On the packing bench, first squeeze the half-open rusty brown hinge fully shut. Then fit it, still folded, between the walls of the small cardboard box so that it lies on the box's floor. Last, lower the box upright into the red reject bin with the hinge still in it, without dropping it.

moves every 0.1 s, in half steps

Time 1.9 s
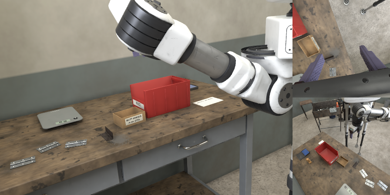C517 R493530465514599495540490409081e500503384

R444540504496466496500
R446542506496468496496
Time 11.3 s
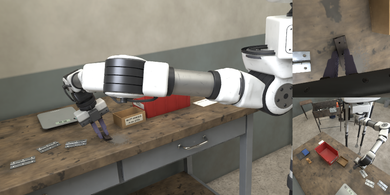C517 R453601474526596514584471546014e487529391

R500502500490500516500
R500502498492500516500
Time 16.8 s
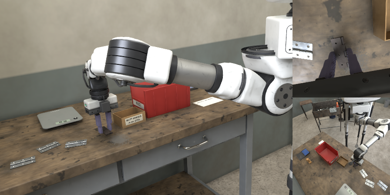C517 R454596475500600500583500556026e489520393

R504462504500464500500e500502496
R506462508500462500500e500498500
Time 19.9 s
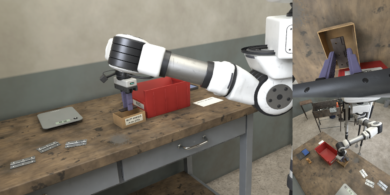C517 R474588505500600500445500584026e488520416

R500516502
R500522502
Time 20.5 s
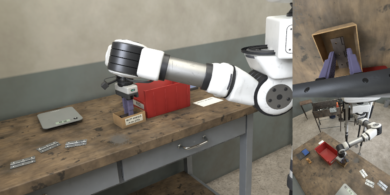C517 R474595505500600500445500584026e487523417

R496528498
R498522498
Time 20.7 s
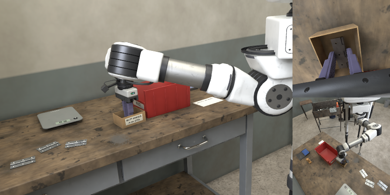C517 R474598505500600500445500584026e487525417

R500516498
R502512500
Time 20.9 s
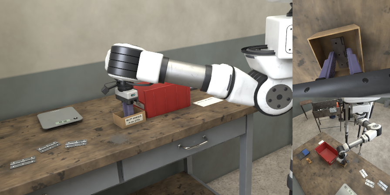C517 R474599505500600500445500584026e487525417

R500512500
R500510500
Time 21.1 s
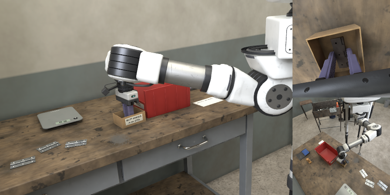C517 R474601505500600500445500584026e487526417

R498508500
R500506500
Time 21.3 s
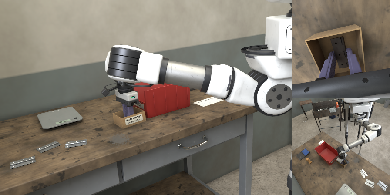C517 R474601505500600500445500584026e486526417

hold
hold
R500506500500500500509
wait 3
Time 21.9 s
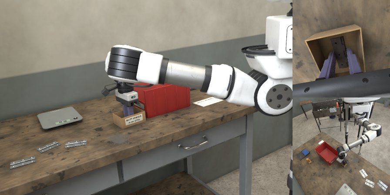C517 R474601505500600500445500584026e486526417

hold
hold
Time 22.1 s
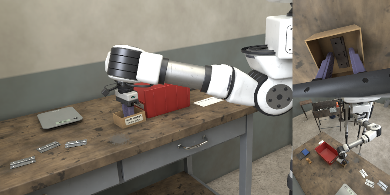C517 R474601505500600500445500584035e486526417

R500502500
R500496500
R502486502
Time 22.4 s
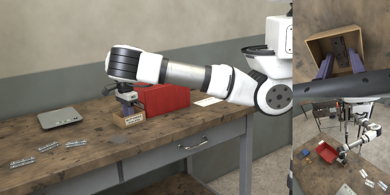C517 R474601505500600500445500584035e486526417

R504472502
R504464502500500500503
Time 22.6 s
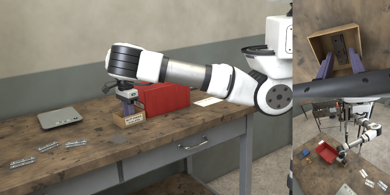C517 R474598506500600500445500584035e487525417

R500458502
R498458502500500500525
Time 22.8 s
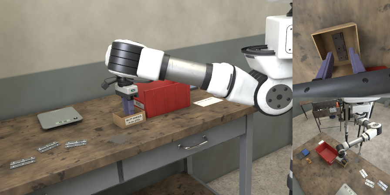C517 R474593506500600500445500584035e487523417

R498462502
R500470498500500500540
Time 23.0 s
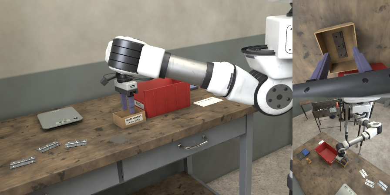C517 R474590506500600500445500584057e488521417

R500480498500500500540
R500488498500500500539
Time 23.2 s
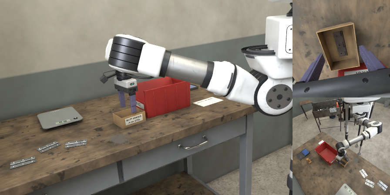C517 R474588506500600500445500584086e488520416

hold
hold
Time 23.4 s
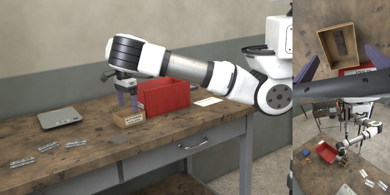C517 R474588506500600500445500584104e488520416

hold
R498506500
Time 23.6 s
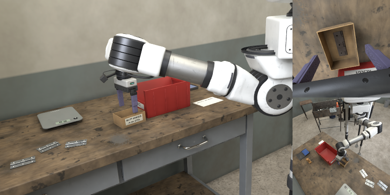C517 R474588506500600500445500584103e488520416

R498512498
R498522498
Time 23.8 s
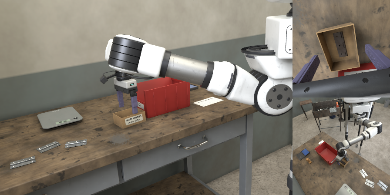C517 R474589505500600500445500584103e488520416

R500526500
R502530502
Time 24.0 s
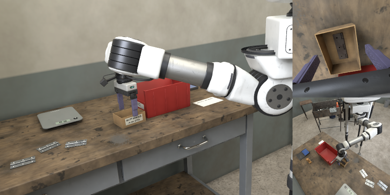C517 R474592505500600500445500584103e488522416

R502528500
R500524498
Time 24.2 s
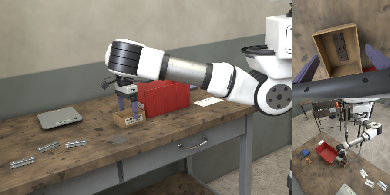C517 R474595505500600500445500584103e487523417

R500516498
R500508500
